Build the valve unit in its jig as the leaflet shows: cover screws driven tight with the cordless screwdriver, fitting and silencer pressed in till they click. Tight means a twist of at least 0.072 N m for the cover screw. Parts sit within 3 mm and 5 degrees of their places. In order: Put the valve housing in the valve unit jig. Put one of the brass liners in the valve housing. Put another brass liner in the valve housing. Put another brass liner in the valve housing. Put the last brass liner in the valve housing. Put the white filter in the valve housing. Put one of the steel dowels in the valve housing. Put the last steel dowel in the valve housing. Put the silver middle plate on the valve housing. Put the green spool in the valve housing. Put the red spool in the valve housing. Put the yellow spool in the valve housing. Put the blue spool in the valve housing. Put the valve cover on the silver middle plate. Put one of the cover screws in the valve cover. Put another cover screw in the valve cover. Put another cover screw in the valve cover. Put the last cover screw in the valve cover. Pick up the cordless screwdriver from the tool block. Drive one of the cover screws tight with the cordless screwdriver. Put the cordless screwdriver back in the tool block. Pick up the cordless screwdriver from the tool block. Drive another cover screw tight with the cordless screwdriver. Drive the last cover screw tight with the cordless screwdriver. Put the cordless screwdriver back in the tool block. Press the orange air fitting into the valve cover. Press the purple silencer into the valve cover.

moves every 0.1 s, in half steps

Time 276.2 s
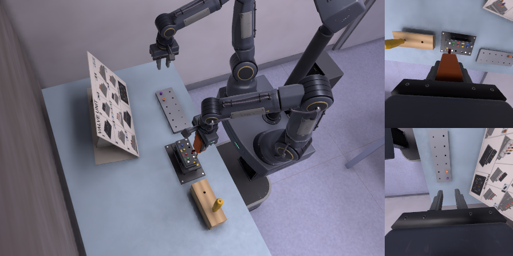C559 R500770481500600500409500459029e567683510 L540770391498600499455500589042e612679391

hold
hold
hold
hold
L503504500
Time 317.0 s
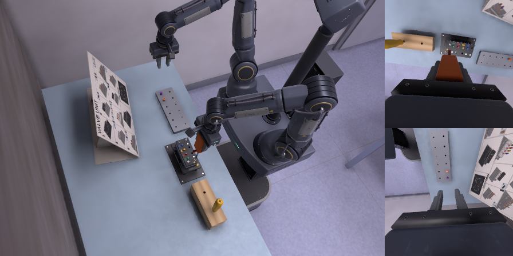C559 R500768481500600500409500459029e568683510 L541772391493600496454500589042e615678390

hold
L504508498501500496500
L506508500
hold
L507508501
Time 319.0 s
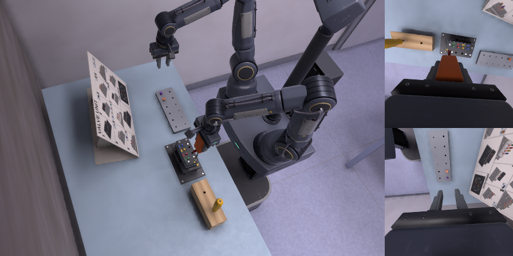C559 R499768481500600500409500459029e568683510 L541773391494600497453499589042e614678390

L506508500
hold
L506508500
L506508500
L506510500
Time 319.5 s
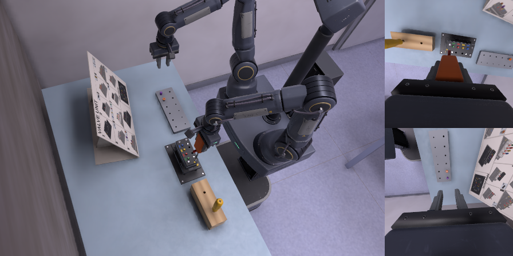C559 R500768481500600500409500459029e568683510 L541773391494600497454500589042e614678390

hold
hold
hold
hold
hold
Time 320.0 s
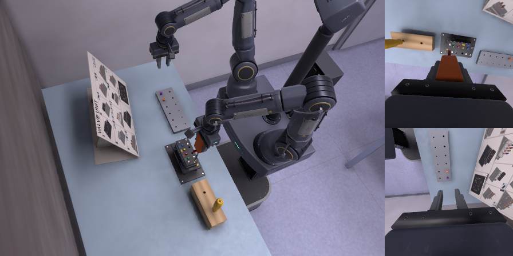C559 R500768481500600500409500459029e568683510 L541773391494600497454500589042e614678390

hold
L504510498
hold
hold
L506510500
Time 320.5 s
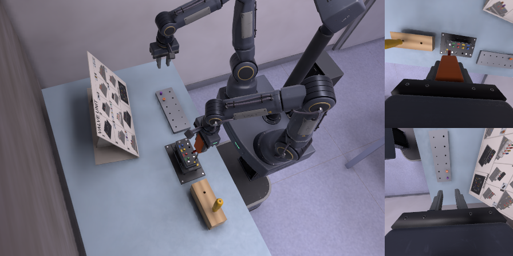C559 R500768481500600500409500459029e568683510 L541773391494600498454499589042e613678390

hold
hold
L506510500
L504510498
hold
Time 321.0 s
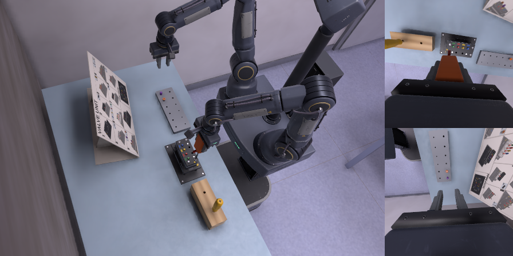C559 R500768481500600500409500459029e568683510 L541773391494600498454499589042e613678390

hold
hold
hold
hold
hold
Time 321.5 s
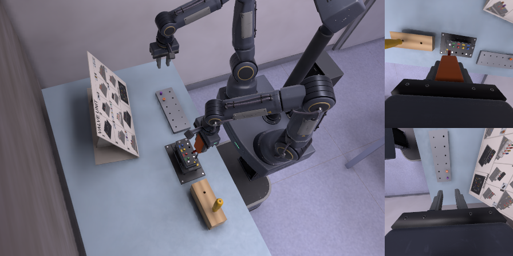C559 R500768481500600500409500459029e568683510 L541774391494600498453499588043e613678390

hold
L503510500
L503510500
hold
hold
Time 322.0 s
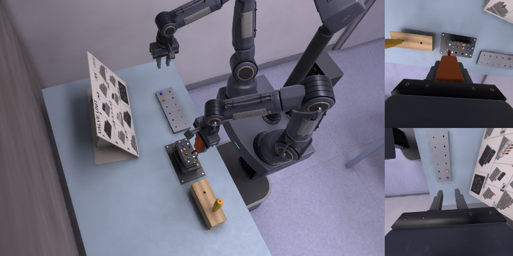C559 R500768481500600500409500459029e568683510 L541774391494600497453500588043e613678390

hold
hold
hold
L504506498
hold
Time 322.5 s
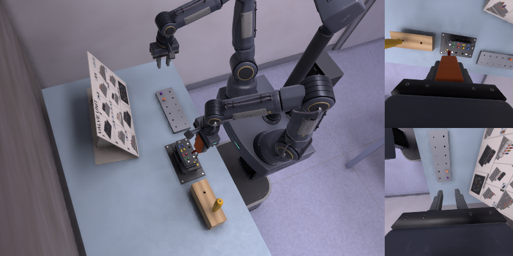C559 R500768481500600500409500459029e568683510 L541774391494600497454500589043e613678390

hold
hold
L504506501
hold
hold
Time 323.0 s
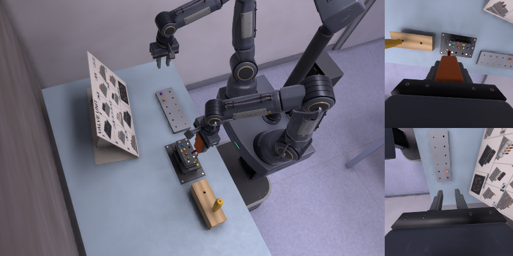C559 R500768481500600500409500459029e568683510 L541774391494600497454500589043e613678390

L503506500
hold
hold
hold
hold
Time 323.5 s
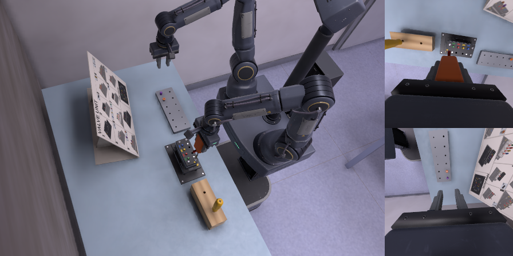C559 R499768481500600500409500459029e568683510 L541774391494600497454500589043e613678390

hold
hold
L503506500
L504506501
hold
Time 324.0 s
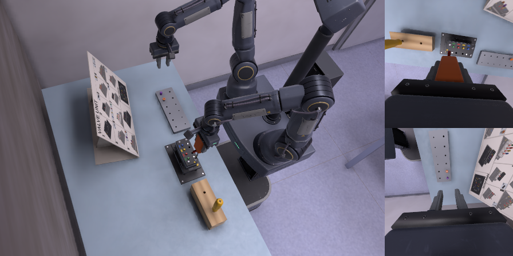C559 R499768481500600500409500459029e568683510 L541774391494600497454500589043e613678390

L504504498
hold
hold
L503506500
hold
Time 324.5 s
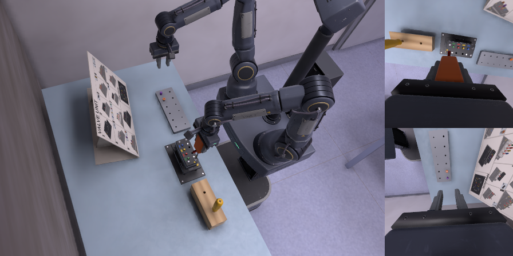C559 R499768481500600500409500459029e568683510 L541774391494600498453500588043e613678390

hold
L504508501
hold
hold
L504506498
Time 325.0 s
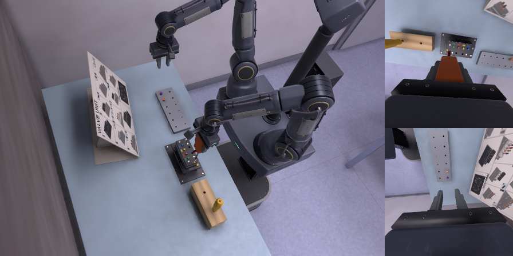C559 R500768481500600500409500459029e568683510 L541774391494600497453500588043e613678390

L504508498
hold
hold
hold
hold
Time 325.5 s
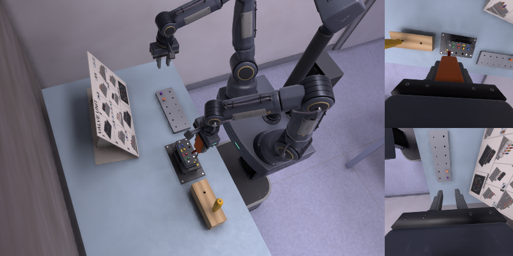C559 R500768481500600500409500459029e568683510 L541774391494600497454500589043e613678390

hold
hold
hold
L504508501
hold
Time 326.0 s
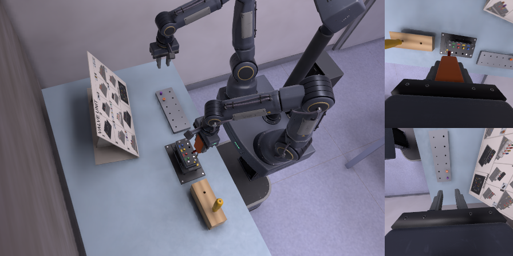C559 R500768481500600500409500459029e568683510 L541774391494600497454500589043e613678390

hold
L504506498
hold
hold
L503498500500500500500
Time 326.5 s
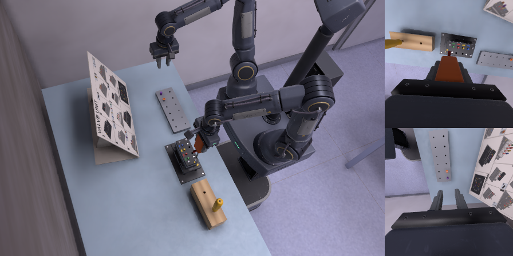C559 R500768481500600500409500459029e568683510 L541774391494600497454500589043e613678390

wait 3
L503496500
R503498500
hold
hold
L503494500
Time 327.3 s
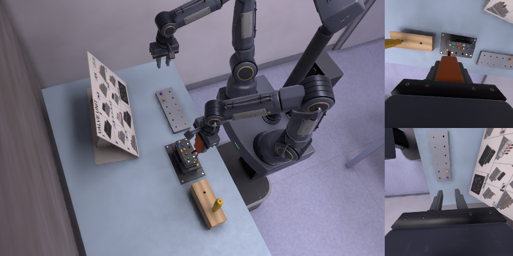C559 R499768481500600500409500459029e568683510 L541774391494600497453500588043e613678390

hold
hold
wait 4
L503494500
L503490500
L503484500
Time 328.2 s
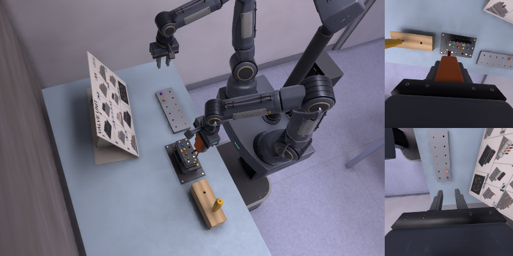C559 R499768481500600500409500459029e568683510 L541773391494600497453500588043e613678390

L504478498
L503474497501500499500
L497474494503502494500
L500476494503502494500
L500478494503502494500
